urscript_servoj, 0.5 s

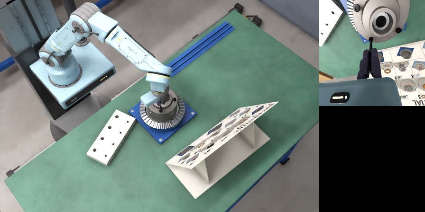R joints -24 33 -11 80 -151 -80 -137, 599 163 192, 0 0 -100, 14 99 0, 5. Torso joints 489. Base. Camera 1176 -290 1453, -39 30 -87, 66 75 -4
servoj([-0.4146, 0.5683, -0.1918, 1.4048, -2.6394, -1.3913, -2.3916])
rq_move(236)
set_torso([0.489])
set_base([0.000, 0.000, 0.0000])

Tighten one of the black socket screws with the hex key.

servoj([-0.4179, 0.5661, -0.1927, 1.4176, -2.6434, -1.3784, -2.3938])
rq_move(255)
